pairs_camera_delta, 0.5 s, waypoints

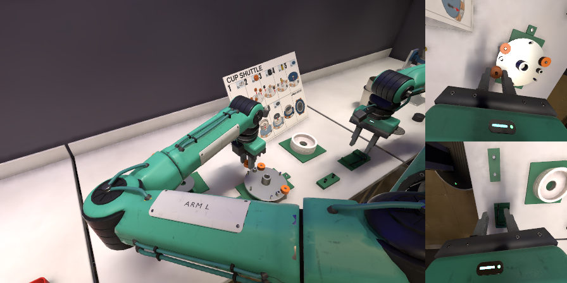R 477 13 753, 0 77 64, -61 -51 61, 36. L 112 67 753, 13 69 71, 61 51 -61, 25. Base. Camera 1471, 0 -77 -64

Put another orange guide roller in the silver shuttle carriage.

R: position x=+0 y=+0 z=+0 rotation rx=+0.0 ry=+0.0 rz=-0.1 | L: position x=+3 y=+17 z=+5 rotation rx=-0.1 ry=+0.1 rz=-0.1 grip=-6 | base forward=+0 left=+0 turn_left=+0.0
